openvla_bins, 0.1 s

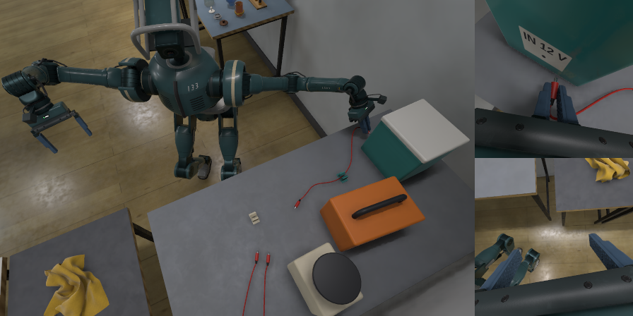R -567 -59 813, 29 74 61, -84 50 -22, 110. L 553 -123 1019, 47 76 45, -72 62 -30, 11. Base. Camera 1745, -6 -48 -88

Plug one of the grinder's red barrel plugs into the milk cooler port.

128 128 128 128 128 128 255 137 124 129 128 136 142 0 128 128 128
